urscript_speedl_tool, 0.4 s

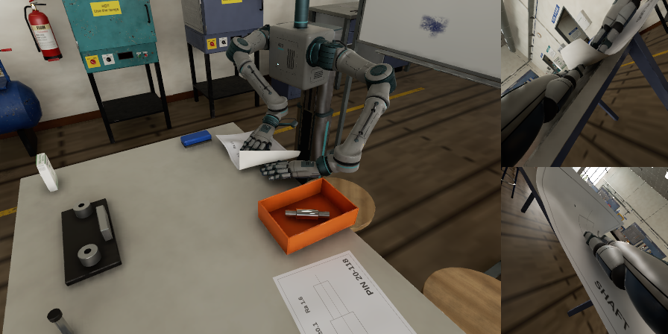R 27 656 955, -22 95 -23, -41 -30 -86, 27, tips 56 104 75, 27 141 91, 4 150 96, -17 142 93, -40 120 81. L 114 653 793, -40 92 5, 90 40 -17, 26, tips 56 -104 74, 27 -141 91, 4 -150 97, -17 -142 92, -40 -120 81. Camera 1492, -1 59 81, 100 2 0

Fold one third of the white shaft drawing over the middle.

speedl(in_tool([0.000, 0.000, 0.000, 0.00, 0.00, 0.00]), a=5) # right
rq_move(190) # right
set_thumb([-0.003, -0.001, 0.001]) # right
set_index([0.000, 0.000, 0.000]) # right
set_middle([0.000, 0.000, 0.000]) # right
set_ring([0.000, 0.000, 0.000]) # right
set_little([0.000, 0.000, 0.000]) # right
speedl(in_tool([0.000, 0.000, 0.000, 0.00, 0.00, 0.00]), a=5) # left
rq_move(183) # left
set_thumb([0.000, 0.000, 0.000]) # left
set_index([0.000, 0.000, 0.000]) # left
set_middle([0.000, 0.000, 0.000]) # left
set_ring([0.000, 0.000, 0.000]) # left
set_little([0.000, 0.000, 0.000]) # left
